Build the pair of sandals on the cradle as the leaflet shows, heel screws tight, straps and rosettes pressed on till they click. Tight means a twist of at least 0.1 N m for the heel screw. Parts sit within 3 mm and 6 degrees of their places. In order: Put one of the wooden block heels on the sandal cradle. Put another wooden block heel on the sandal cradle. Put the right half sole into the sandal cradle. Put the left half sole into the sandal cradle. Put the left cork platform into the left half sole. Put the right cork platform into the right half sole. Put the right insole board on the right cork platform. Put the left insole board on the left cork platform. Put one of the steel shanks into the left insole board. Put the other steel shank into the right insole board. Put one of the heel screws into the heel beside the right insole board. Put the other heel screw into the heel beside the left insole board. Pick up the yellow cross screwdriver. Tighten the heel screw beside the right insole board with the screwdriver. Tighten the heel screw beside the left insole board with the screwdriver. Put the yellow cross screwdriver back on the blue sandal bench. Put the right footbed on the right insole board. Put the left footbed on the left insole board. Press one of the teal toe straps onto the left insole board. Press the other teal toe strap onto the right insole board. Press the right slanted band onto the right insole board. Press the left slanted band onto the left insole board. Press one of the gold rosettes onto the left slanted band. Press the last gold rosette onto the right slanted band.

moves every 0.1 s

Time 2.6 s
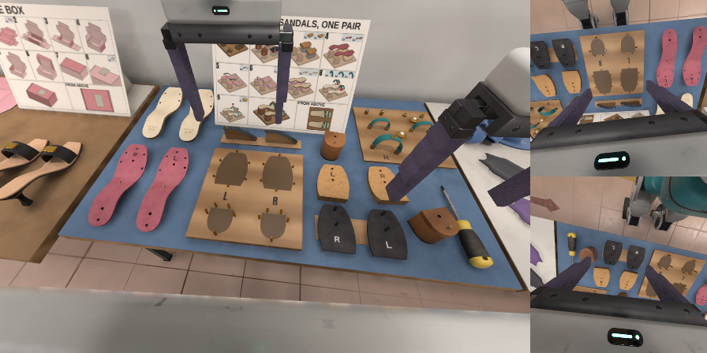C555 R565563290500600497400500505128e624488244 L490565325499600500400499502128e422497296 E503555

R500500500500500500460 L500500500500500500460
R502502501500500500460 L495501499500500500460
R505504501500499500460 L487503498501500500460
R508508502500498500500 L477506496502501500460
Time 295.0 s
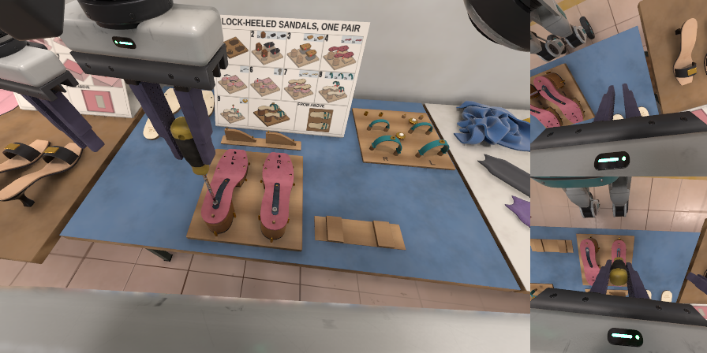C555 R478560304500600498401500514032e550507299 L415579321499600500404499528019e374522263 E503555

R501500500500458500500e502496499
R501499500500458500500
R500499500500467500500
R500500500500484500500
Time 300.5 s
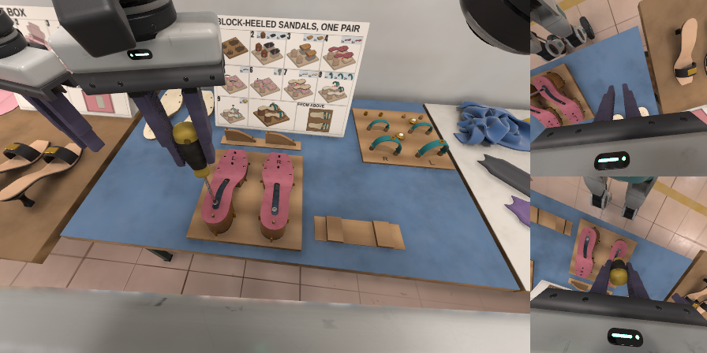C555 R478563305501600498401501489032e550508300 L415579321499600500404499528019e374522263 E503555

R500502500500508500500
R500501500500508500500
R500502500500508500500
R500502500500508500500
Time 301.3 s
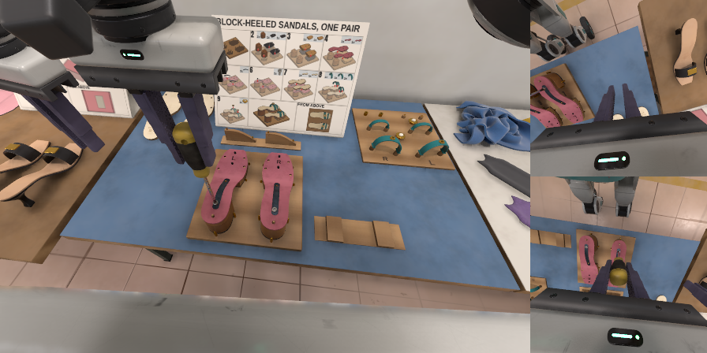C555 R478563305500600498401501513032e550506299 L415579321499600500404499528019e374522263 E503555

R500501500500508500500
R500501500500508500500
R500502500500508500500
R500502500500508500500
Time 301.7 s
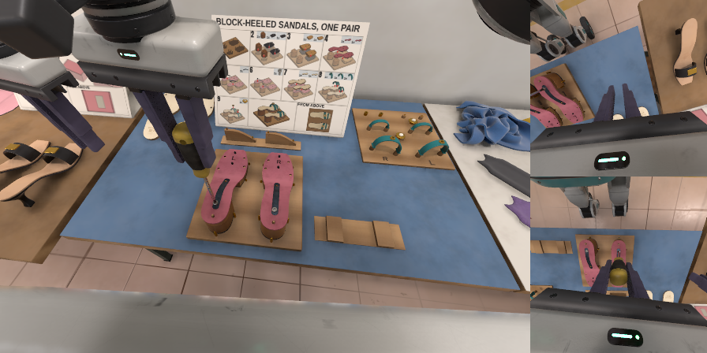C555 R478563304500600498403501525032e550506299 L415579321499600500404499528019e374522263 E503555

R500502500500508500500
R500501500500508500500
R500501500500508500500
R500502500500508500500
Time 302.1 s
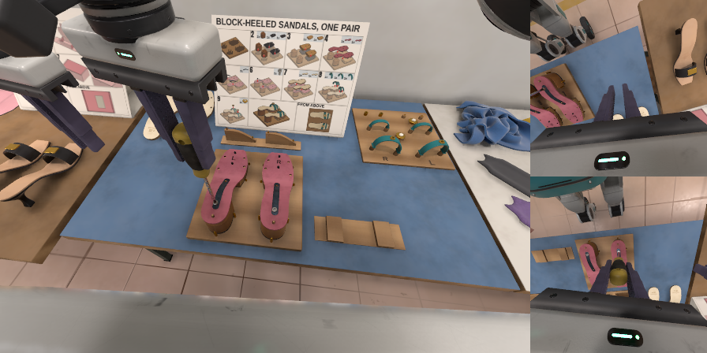C555 R478563304500600498407501536032e550505298 L415579321499600500404499528019e374522263 E503555

R500502500500508500500
R500501500500508500500
R500501500500508500500
R500501500500508500500
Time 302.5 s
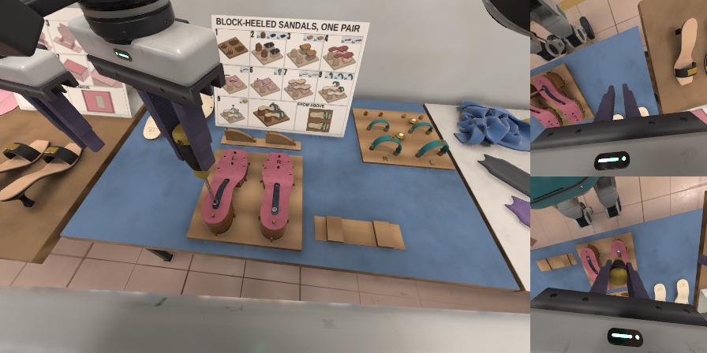C555 R478563304500600498412501548032e550504298 L415579321499600500404499528019e374522263 E503555

R500501500500509500500
R500502500500509500500
R500502500500508500500
R500501500500508500500
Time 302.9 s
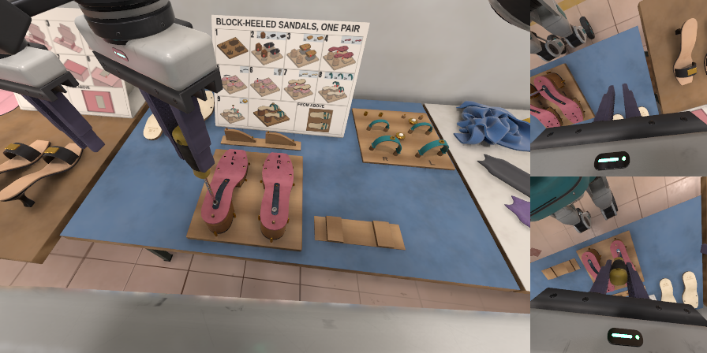C555 R478563304499600498419500558032e550504298 L415579321499600500404499528019e374522263 E503555

R500502500500508500500
R500502501499508500500
R500501501499508500500
R500502500500508500500
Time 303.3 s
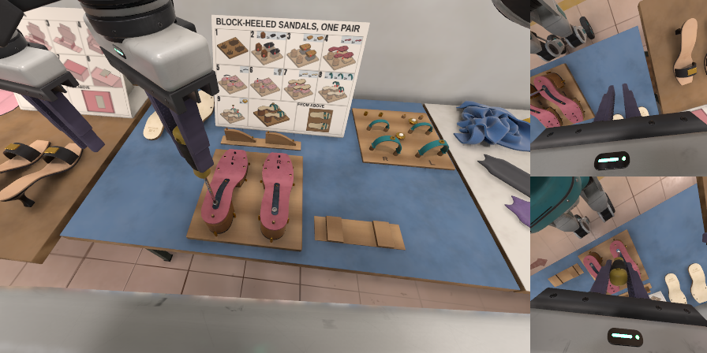C555 R478563304499600498426501568032e550503298 L415579321499600500404499528019e374522263 E503555

R500502500500508500500
R500501500500508500500
R500501500500508500500
R500502500500508500500
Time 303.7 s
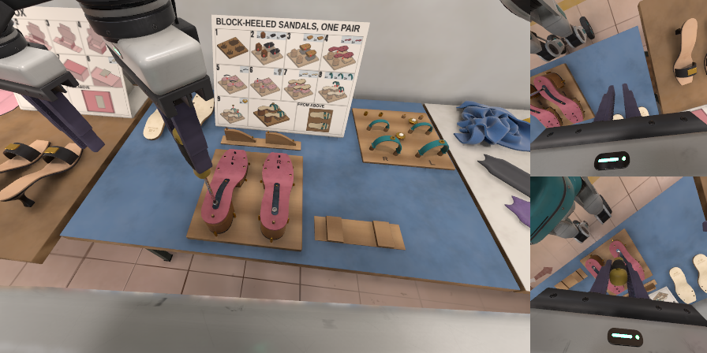C555 R479563303499600498435501576032e550503297 L415579321499600500404499528019e374522263 E503555

R500502500500508500500
R500501500500508500500
R500501500500508500500
R500502500500508500500
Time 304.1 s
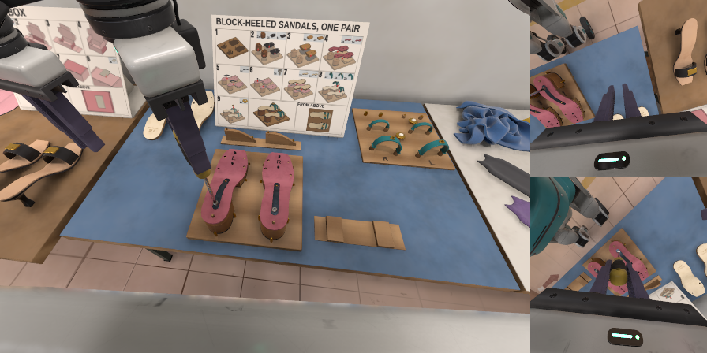C555 R479563303499600498445501584032e551502297 L415579321499600500404499528019e374522263 E503555

R500502500500508500500
R500502500500508500500
R500501500500508500500
R500501500500508500500
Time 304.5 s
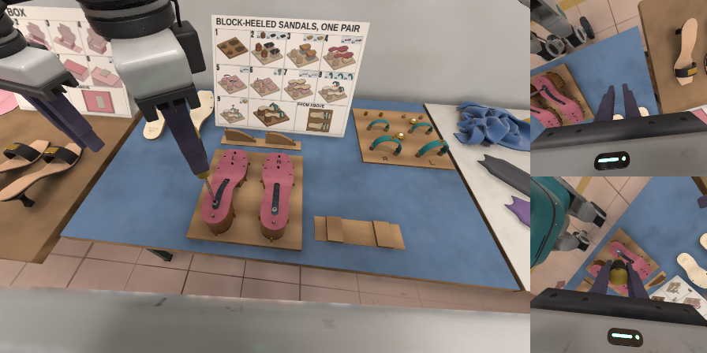C555 R479563303499600499456500590032e551501297 L415579321499600500404499528019e374522263 E503555

R500502500500508500500
R500502500500508500500
R500501500500508500500
R500501500500508500500
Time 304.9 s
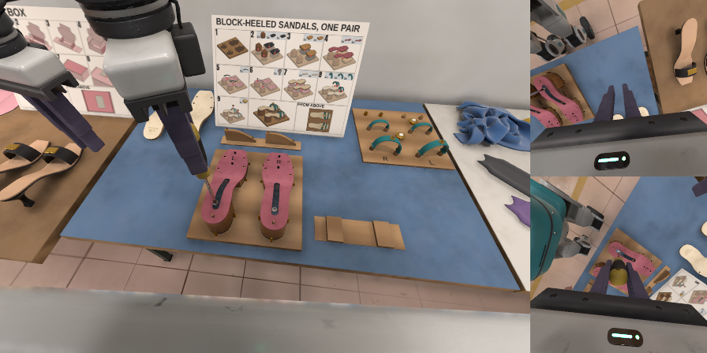C555 R478563303499600499467500594032e551500296 L415579321499600500404499528019e374522263 E503555

R500502500500508500500
R500502500500508500500
R500501500500508500500
R500501500500508500500
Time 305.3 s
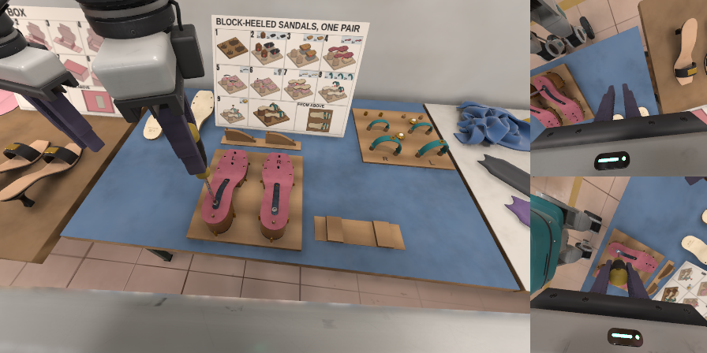C555 R478563302498600499479500598032e551500296 L415579321499600500404499528019e374522263 E503555

R500502500500508500500
R500500500500497500500
hold
hold
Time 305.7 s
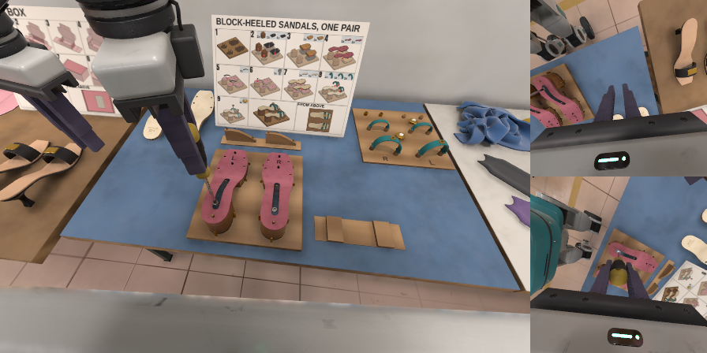C555 R478563302498600499478500598032e551500296 L415579321499600500404499528019e374522263 E503555

hold
hold
hold
R500501500
R500502500
hold
hold
R500503500
hold
R500502500
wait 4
R500503500
R500504500
hold
hold
R500504500500504500500
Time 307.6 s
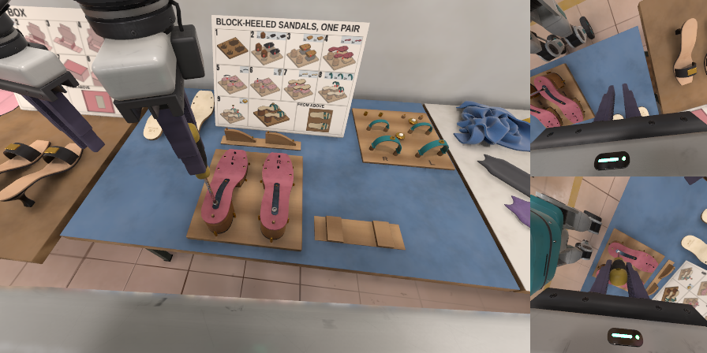C555 R478563302498600500478500598032e551500296 L415579321499600500404499528019e374522263 E503555

R500504500500511500500
R500504500500516500500
R500504500500517500500
R500504500500517500500
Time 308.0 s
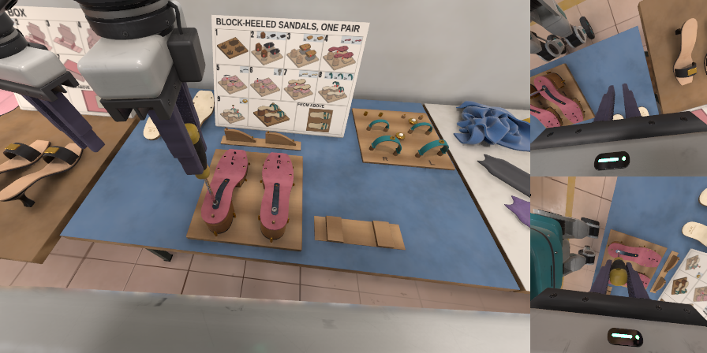C555 R478563302498600500498500600032e551499295 L415579321499600500404499528019e373522263 E503555

R500504500500518500500
R500504500500518500500
R500504500500517500500
R500504500500517500500
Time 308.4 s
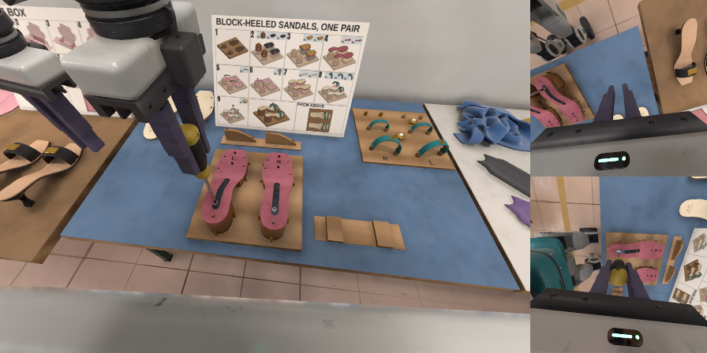C555 R478563302498600501524500597032e551497295 L415579321499600500404499528019e374522263 E503555

R500504500500518500500
R500504500500518500500
R500504500500518500500
R500504500500518500500
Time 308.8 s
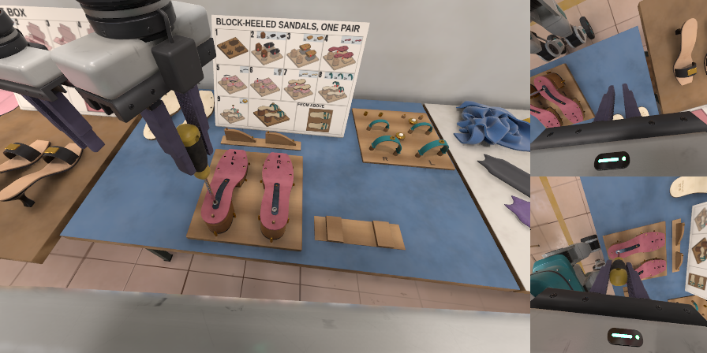C555 R478563301498600501549500587032e551495294 L415579321499600500404499528019e374522263 E503555

R500504500500517500500
R500504500500517500500
R500504500500518500500
R500504500500518500500
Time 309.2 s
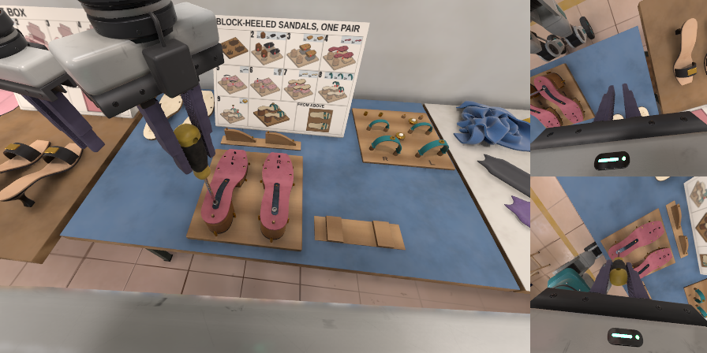C555 R477563301498600502570500571032e551494293 L415579321499600500404499528019e374522263 E503555

R500505500500518500500
R500504500500517500500
R500504500500517500500
R499504501500518499500
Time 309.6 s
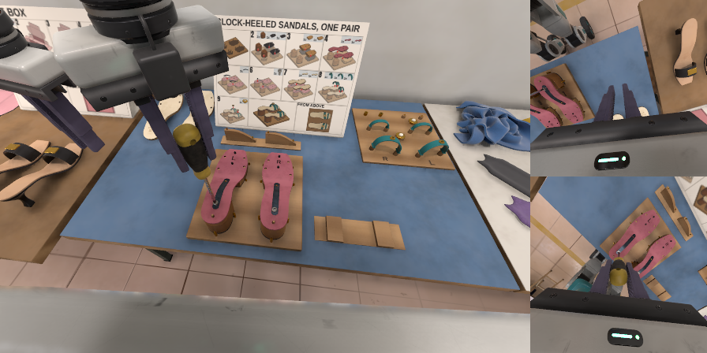C555 R477563301499600502586500551032e551492291 L415579321499600500404499528019e374522263 E503555

R499504501500518499500
R500504501500518500500
R500504499501518500500
R500504499501517500500
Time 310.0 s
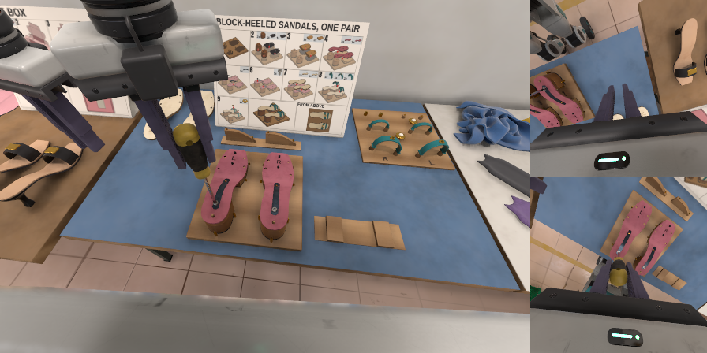C555 R476563301500600502597500526032e550490290 L415579321499600500404499528019e373522263 E503555

R500504501500517500500
R500504500500518500500
R500504501500518500500
R500504501500518500500
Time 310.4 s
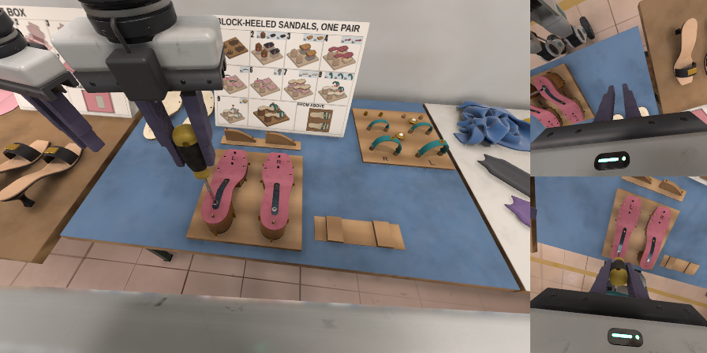C555 R476563302500600502600500500032e550488289 L415579321499600500404499528019e373522263 E503555

R501505501500518500500
R501504499501517500500
R499504499501517499500
R499504500500518499500
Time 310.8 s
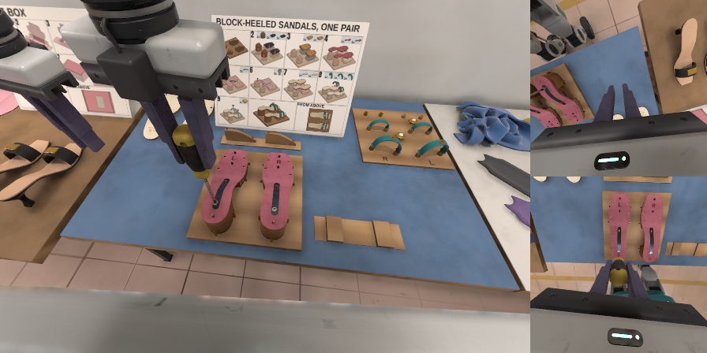C555 R475563302501600503597500474032e549486287 L415579321499600500404499528019e373522263 E503555

R501504500500518500500
R501505500500518500500
R501504500500517500500
R499504500500517499500
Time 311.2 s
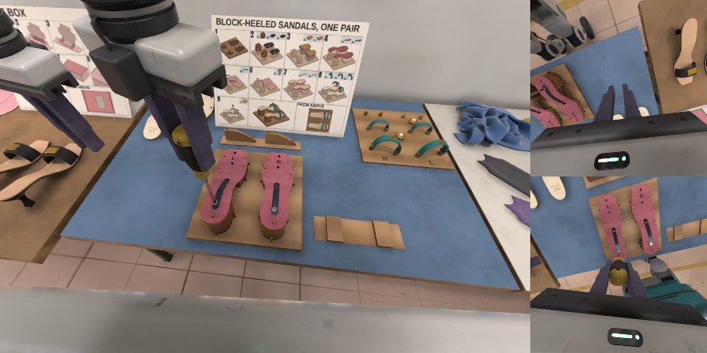C555 R475563302501600502586500450032e549484285 L415579321499600500404499528019e373522263 E503555

R499504500500518499500
R501505500500518500500
R501505501500518500500
R501504500500518500500
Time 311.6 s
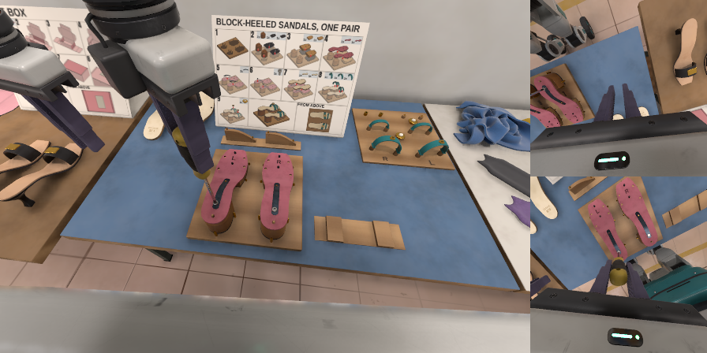C555 R475563303501600502570500429032e548483283 L415579321499600500404499528019e373522263 E503555

R499504500500517499500
R500504500500517499500
R501505500500518500500
R501505500500518500500
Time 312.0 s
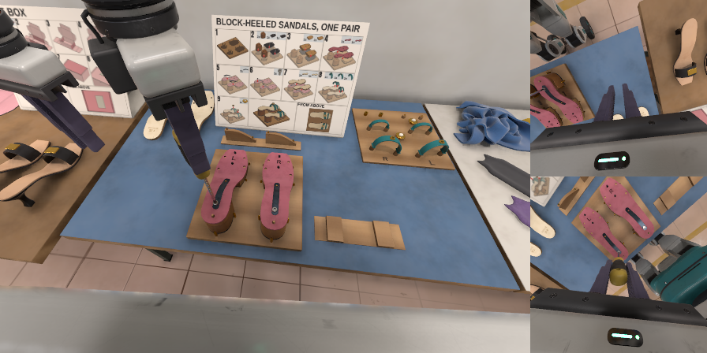C555 R475563303502600501549500413032e547481281 L415579321499600500404499528019e374522263 E503555

R499504500500517499500
R500504500500517499500
R499505499501518499500
R501502500500513500500
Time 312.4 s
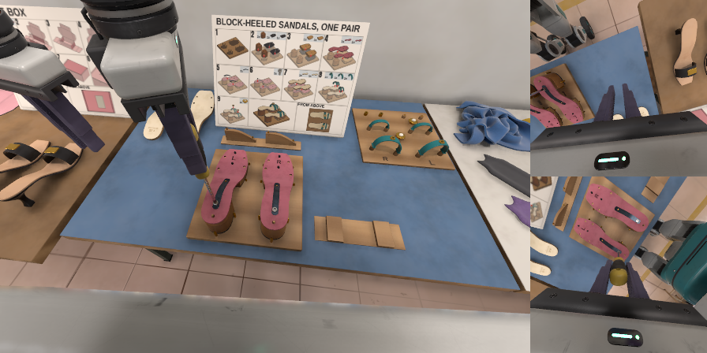C555 R475563304503600501525500403032e545479278 L415579321499600500404499528019e374522263 E503555

R501499500500504500500
R501499500500498500500
R500499500500495499500
R501498500500496500500
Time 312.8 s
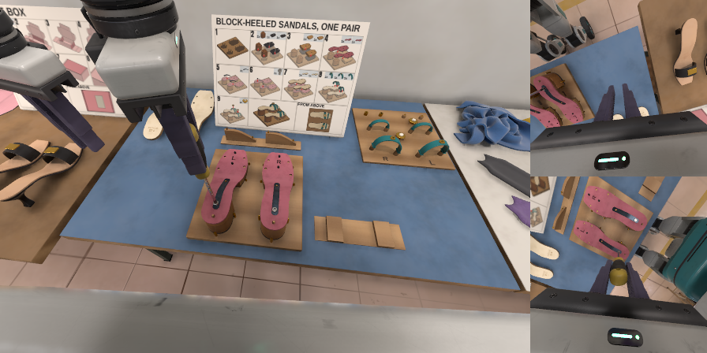C555 R475563304503600501524500403032e546479278 L415579321499600500404499528019e374522263 E503555

R500498500
R500497500
R500497500
R500498500
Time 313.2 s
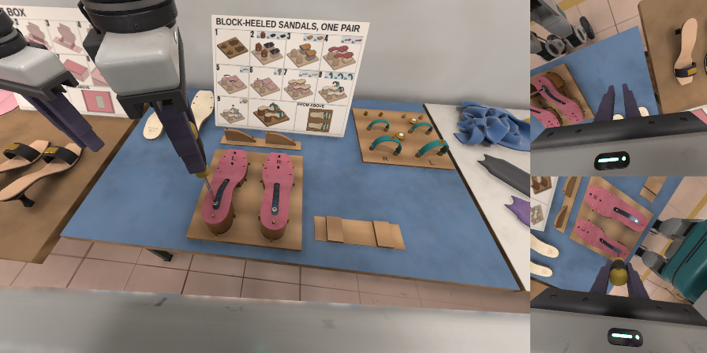C555 R475562304502600501526500403032e546478278 L415579321499600500404499528019e374522263 E503555

hold
hold
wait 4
R500500500500490500500
R500500500500472500500
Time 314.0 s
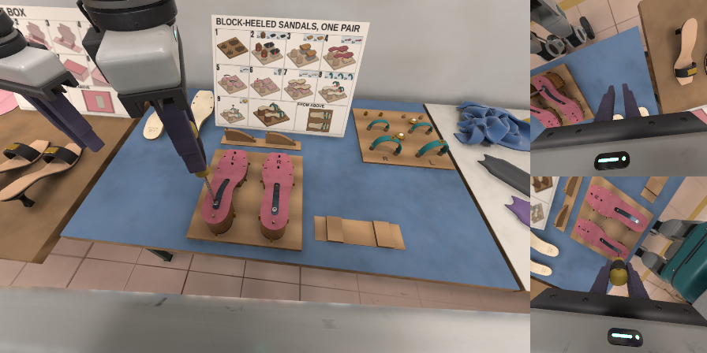C555 R475562304502600501531500405032e547479279 L415579321499600500404499528019e374522263 E503555

R500500499500459500500
R500500499500455500500
R500499500500455500500
R500499500500456500500
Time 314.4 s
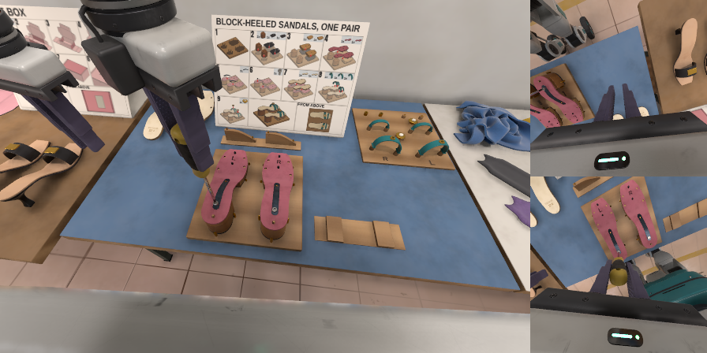C555 R475562302501600502582500443032e549484284 L415579321499600500404499528019e374522263 E503555

R500500500500456500500
R500500501499455500500
R500500501499455500500
R500500500500455500500
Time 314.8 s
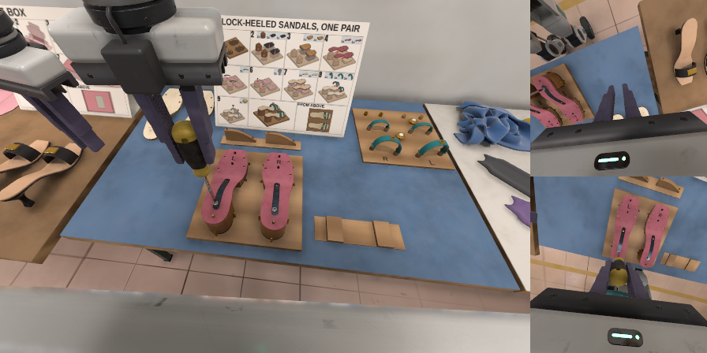C555 R476562301500600502600500508032e550490289 L415579321499600500404499528019e374522263 E503555

R500500500500455500500
R500500499500455500500
R501500500500455501500
R500500500500455500500e502508506
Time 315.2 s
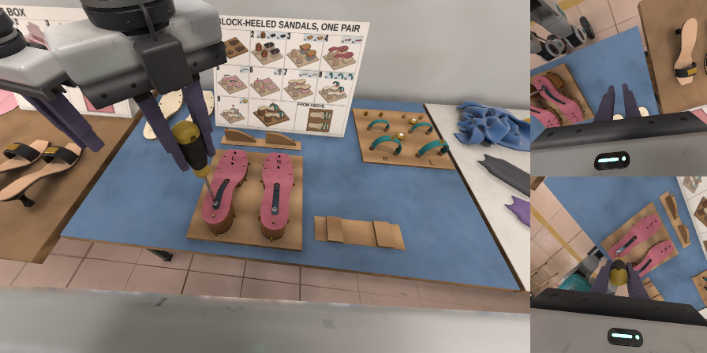C555 R477562301498600502572500569032e551495293 L415579321499600500404499528019e374522263 E503555

R500500499500455500500
R500500500500455500500
R500500501499455500500
R500500500500455500500
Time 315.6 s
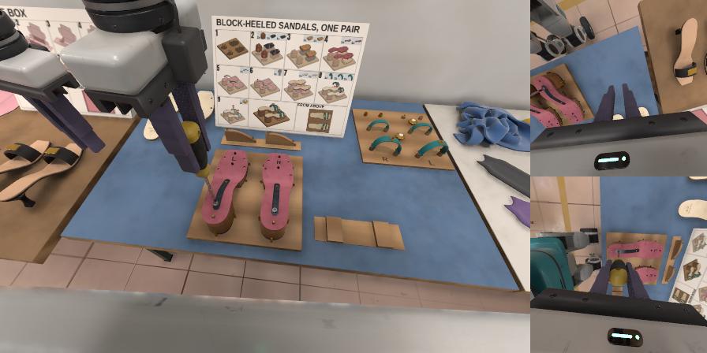C555 R478562302498600500513501599032e551500296 L415580321499600500404499528019e374522263 E503555

R500500500500455500500
R501500500500455500500
R500500499500455500500
R500500500500455500500
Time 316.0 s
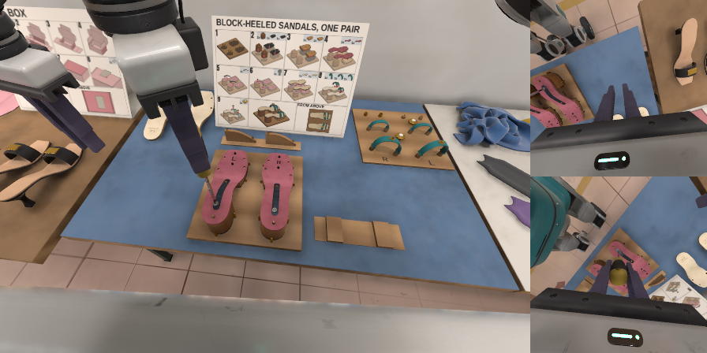C555 R479562303498600499447500585032e551504298 L415580321499600500404499528019e374522263 E503555

R500500500500455500500
R499500500500456499500
R500500500500455500500
R500500500500455500500
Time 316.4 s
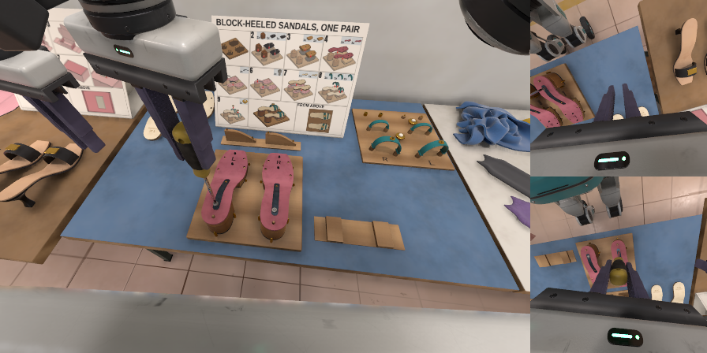C555 R479562304500600498405500533032e551508300 L415580321499600500404499528019e374522263 E503555

R500500501500455500500e500501500
R499500500500455499500e500494497
R500499500500465500500
R500499500500483500500
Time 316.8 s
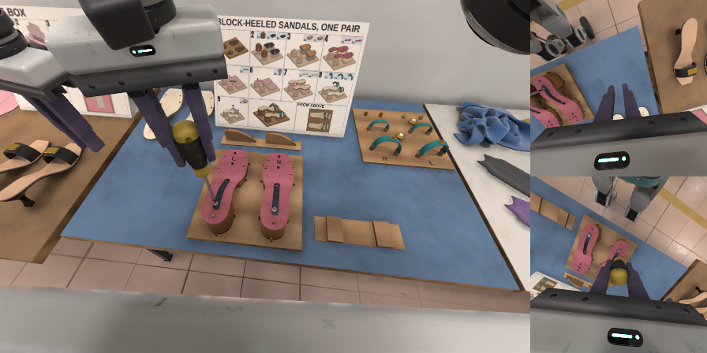C555 R478562305501600498404500471032e551508300 L415580321499600500404499528019e374522263 E503555

hold
hold
hold
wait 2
R499500499
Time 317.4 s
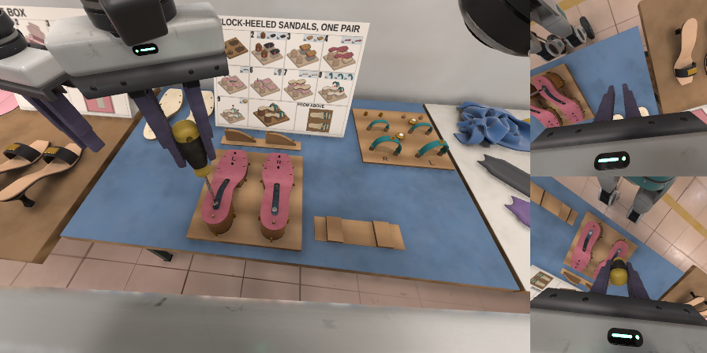C555 R478562305501600498405501468032e551508300 L415580321499600500404499528019e374522263 E503555

hold
R499500500
hold
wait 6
R500501500
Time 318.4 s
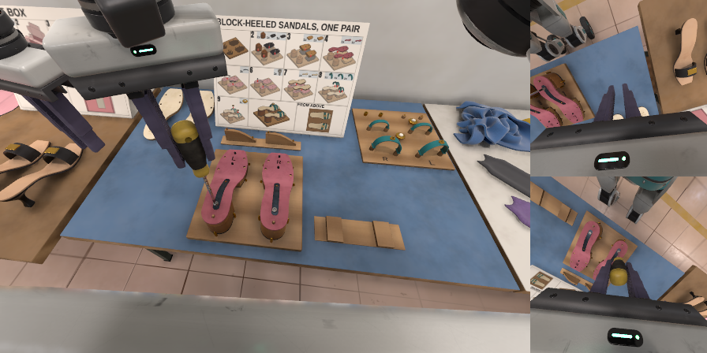C555 R477562305501600498405501468032e550508300 L415580321499600500404499528019e374522263 E503555

R500502500
R500503500
R500503500
R500502500
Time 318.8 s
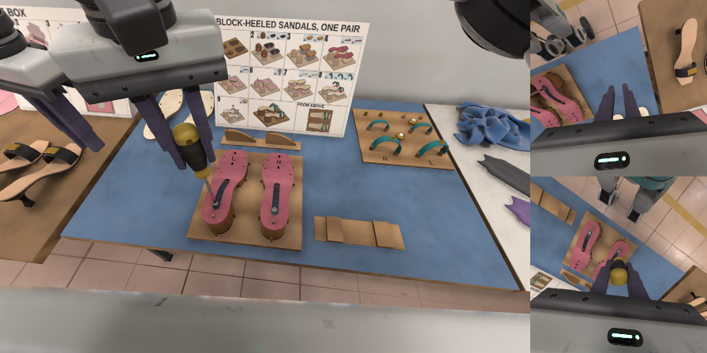C555 R477563305501600498405501468032e550508300 L415580321499600500404499528019e374522263 E503555

R499503500
hold
hold
R500502500
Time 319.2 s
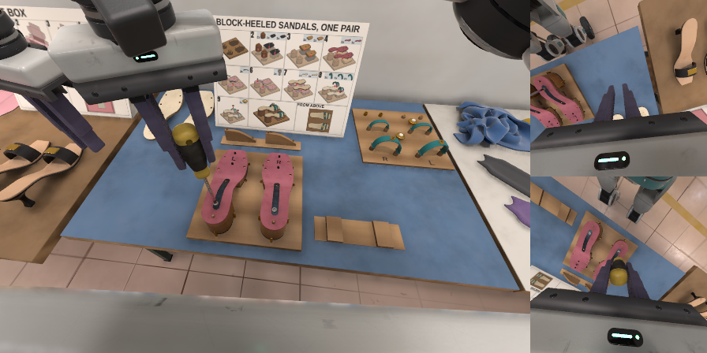C555 R477563305502600498405501468032e550509300 L415580321499600500404499528019e374522263 E503555

hold
hold
hold
R500503500
R500504500
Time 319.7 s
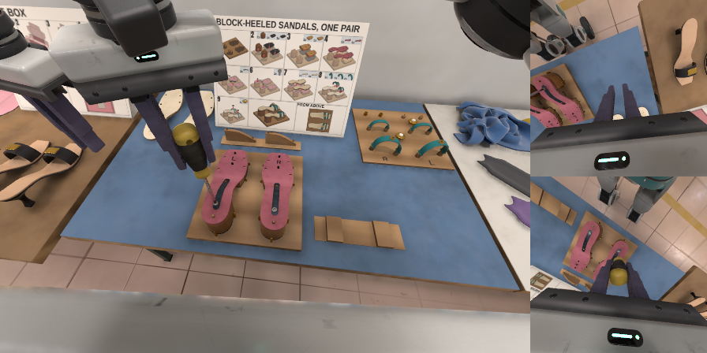C555 R477563305502600498405501468032e550509300 L415580321499600500404499528019e374522263 E503555

hold
R499504500500506500500
R499504500500518500500
R501504500500526501500
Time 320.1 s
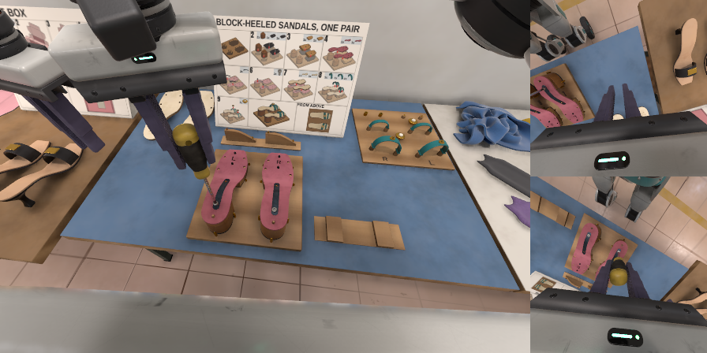C555 R477563305501600498402501480032e550508300 L415580321499600500404499528019e373522263 E503555

R501504500500528501500
R499504500500529500500
R499504500500529500500
R499504500500529500500
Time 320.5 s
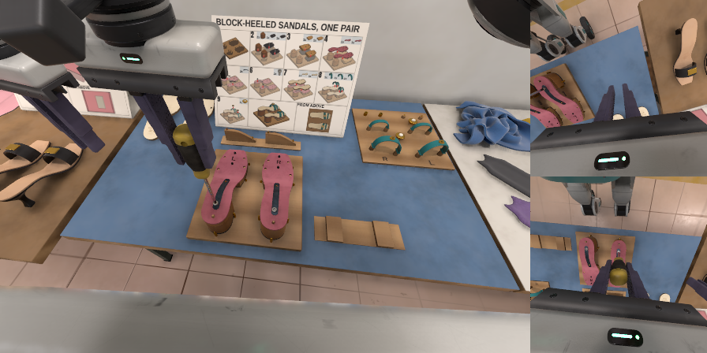C555 R478563304500600498402501522032e551506299 L415580321499600500404499528019e374522263 E503555

R501504500500529501500
R501504500500529501500
R499504501499529500500
R500504501499529500500
